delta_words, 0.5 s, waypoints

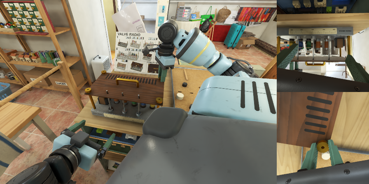R 116 313 487, 1 100 0, -21 0 98, 25. L -146 365 224, 21 45 87, -92 -20 33, 110. Base. Head -55 40. Camera 1320, 0 64 77, 100 0 0

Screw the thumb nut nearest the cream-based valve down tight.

R right 0 open 14 B500500500 E500500
